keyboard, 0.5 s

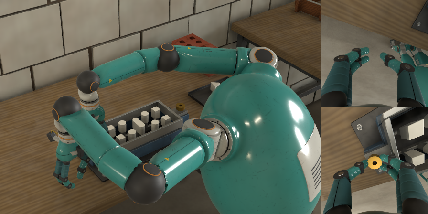R -202 1119 1378, 0 100 -1, 96 0 27, 23, tips 0 -21 145, 12 19 146, -12 17 146. L -220 1030 1106, 1 100 0, 62 0 78, 24, tips 0 21 146, 12 -20 146, -12 -20 147. Base. Camera 2059, 1 58 82, 100 -2 0

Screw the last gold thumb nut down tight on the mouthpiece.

R> f1 s1 e5 x15
